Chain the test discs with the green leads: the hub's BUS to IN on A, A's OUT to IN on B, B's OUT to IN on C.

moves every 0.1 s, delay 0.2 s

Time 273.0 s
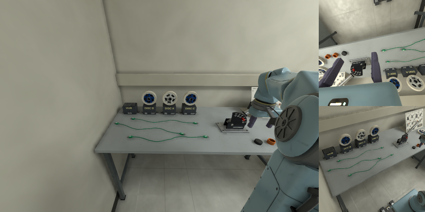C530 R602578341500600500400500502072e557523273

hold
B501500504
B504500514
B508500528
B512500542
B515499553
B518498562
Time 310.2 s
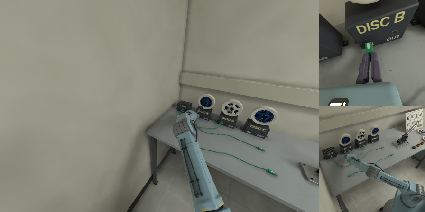C530 R590644455557547567576500436006e532590351

R505501508
R505500508
R504500504
R501500500
R500501498
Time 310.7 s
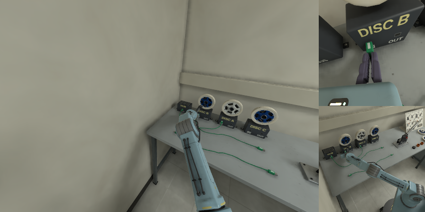C530 R591644457557548567577500436006e535591351

hold
R500501499500501500500
hold
hold
R500501499500500500521
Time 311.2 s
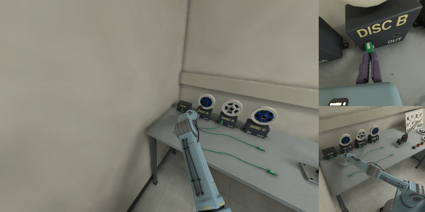C530 R591644456557547567576500435006e534591351

hold
hold
R499499500
hold
hold
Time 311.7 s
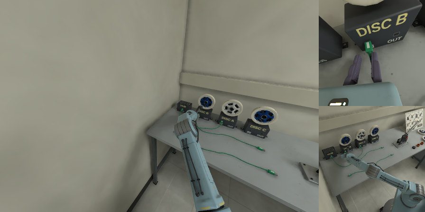C530 R591644456557547567576500435027e533591351

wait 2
R500498499
R500496498
R498490494
R498486491500501500500
R502482485500504500500
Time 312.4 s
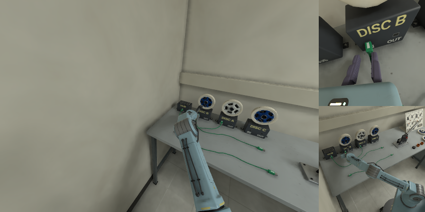C530 R591643455557547567576500435027e532589350

R510483479500508501500
R519486471500514501500
R528491465499519501500
R534496461499523501500e496496498
R537499458500526501500
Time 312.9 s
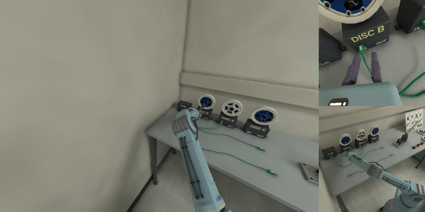C530 R597634444567548557565501424027e529580346

R537500456500527502500
R539500455500527502500
R540502455500527501500
R539506456499527501500
R540506455499528502500
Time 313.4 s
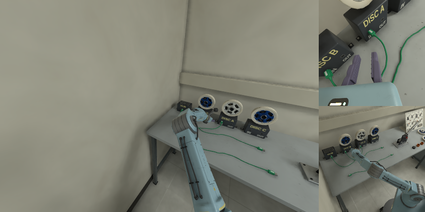C530 R616634420584550521523502403027e531581347

R540505456499527502500
R540504456500527502500
R539504457500527502500
R538505457499526501500
R535507458499525501500e534517505
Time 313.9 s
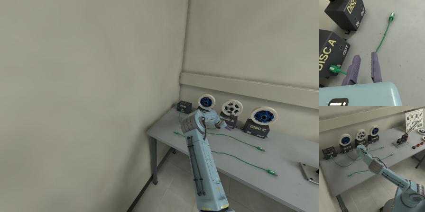C530 R637636396582553478473502404027e547585350

R531508462500522501500e533517503
R527509469500518501500e531515501
R520509479500511501500
R513509488500506501500
R506507494
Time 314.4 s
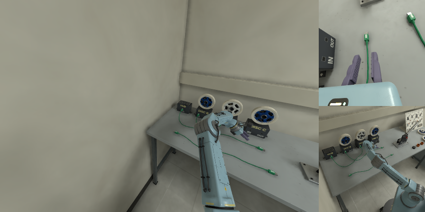C530 R654640376565554447437500422027e563592351

R504504497
hold
hold
hold
R505502498
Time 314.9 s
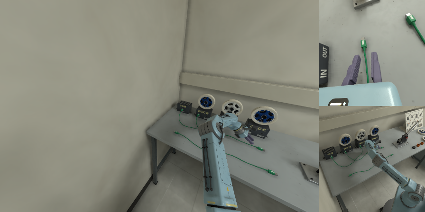C530 R657643374563555445434500424027e565593351

R511504496
R518508493500499500500
R522510492500498500500
R523511491500498500500
R522511491500498500500
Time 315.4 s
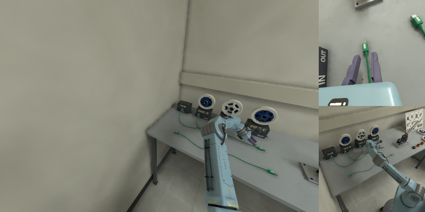C530 R664646371564555446436500424027e570595350

R515511494
R508510497
R503508499
R501506499
hold
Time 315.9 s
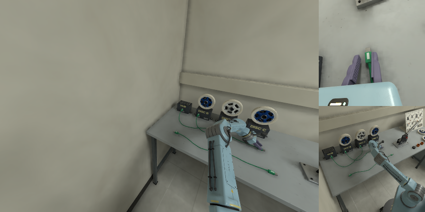C530 R671651368565555447437500422027e575598350

R500501500
hold
hold
R500500500500500500473
hold
hold
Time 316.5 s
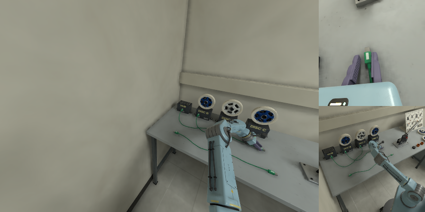C530 R671652368565555447437500422026e575599350

hold
hold
hold
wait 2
R500497500
R499493501500498500500
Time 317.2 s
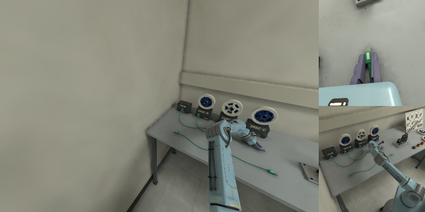C530 R671652368565555447437500422015e575599350

R497489504500495500500
R494486508500491500500
R491484513500485500500
R489484517500479500500
R488486520500476500500e471474497
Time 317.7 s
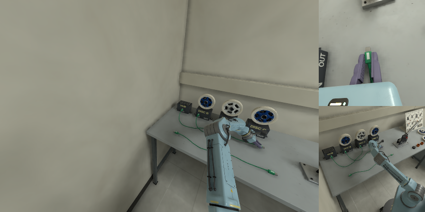C530 R669646371571555456448499414015e569591349

R487488522500474500500e473475495
R486488524501473500500
R486489524501473500500
R486491525500473500500
R485495526500473500500
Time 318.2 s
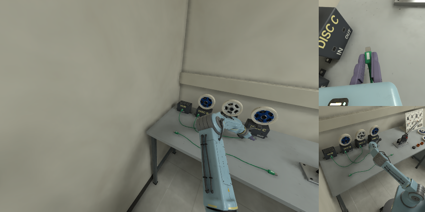C530 R662639384584555495494500400015e557578346

R485499525500474500500
R483503524500473500500
R483505522501473500500
R482506522501473500500
R483505523500474500500
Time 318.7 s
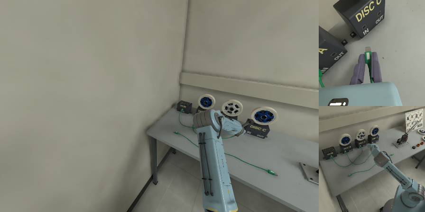C530 R653639397575555536544500410015e552572343

R484505523500474500500e513495496
R488506522500477500500e519497496
R493506523500481500500e521501498
R499506523500486501500e521506501
R505506520500492501500e520509502
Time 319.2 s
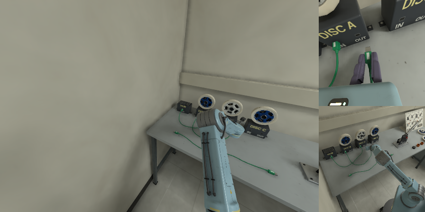C530 R646642409553554565578499437015e558571342

R508505516500496500500e516509502
R507503512e511508502
R505501507e507505501
R503501503e504502501
R500500502e501501500
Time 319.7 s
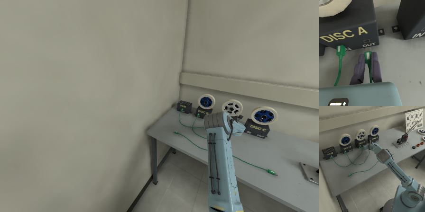C530 R649644417547555569583500444015e565575343

Re500501500
hold
hold
hold
R501500501
R502499503
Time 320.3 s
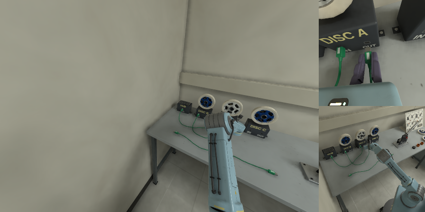C530 R649644418547555569583500444015e566575343

R503499504
R503498504
R503499504
R504500504
R504500505
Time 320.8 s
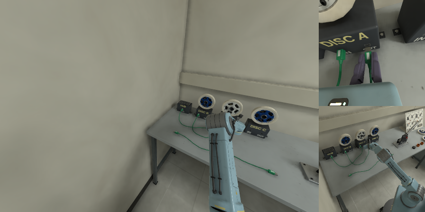C530 R650643420547555569583500444015e568576343

R504500506
R505500507
R506500508
R506500508
R505500507
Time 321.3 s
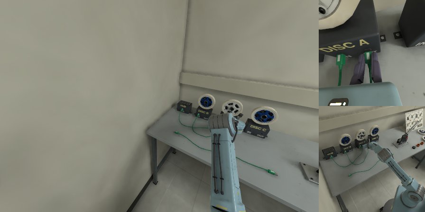C530 R652644422547555569583500444015e571577343

R502499502
R500499500
hold
hold
R500499500501501500514
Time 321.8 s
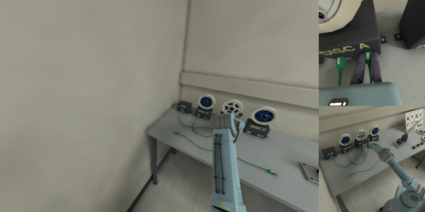C530 R652644423547555569583500444015e571577343

R500499500501501500512
R500499500500500500500
hold
hold
hold
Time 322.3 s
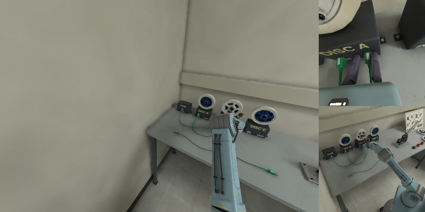C530 R652643423547555569582500443027e571577343

R499499499
R499496497
R498491495
R495486493500499500500
R487484492500496500500
R479484491500492500500
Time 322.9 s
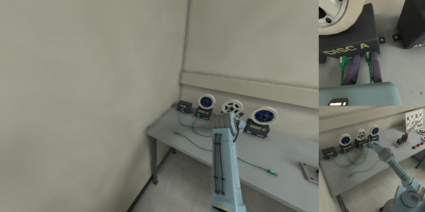C530 R651640421547555569583500444027e570574341

R468487490500487500500
R458490490500482500500
R449495492500477500500
R444499493500475500500
R443501494499474500500
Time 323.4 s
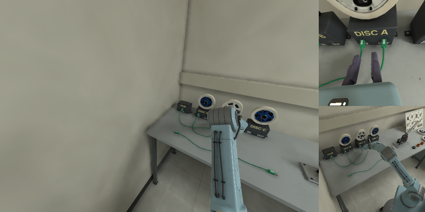C530 R632633416526554580595500469027e563562335

R442501495499473500500
R442501495500473501500
R441502494500473501500
R441504494500473500500
R441506496500473500500
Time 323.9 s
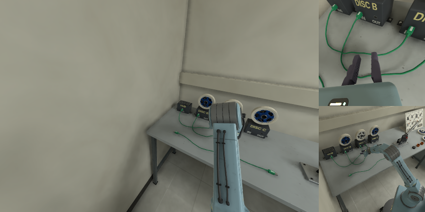C530 R601633413486554583599500517027e560554329

R442506495499473500500
R443504493499473500500
R443504491500473501500
R444506490500475501500
R451509493500478500500
